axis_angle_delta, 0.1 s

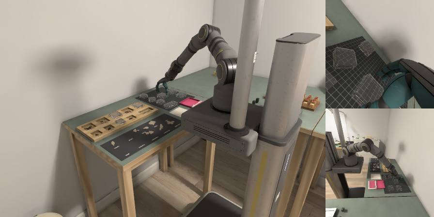R 602 -154 37, 2 -1 -100, 100 7 2, 64, tips 13 1 104, 18 77 105, 3 77 105. Base. Camera -347 839 584, 62 -65 -44, -73 -68 -2

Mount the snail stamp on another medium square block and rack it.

position: 0.1 0.1 -1.3; rotation: -0.67 -0.74 -0.01 0.1; gripper: 6.4; thumb: 0.0 0.0 0.0; index: 0.0 0.0 0.0; middle: 0.0 0.0 0.0
base: 0.0 0.0 0.0
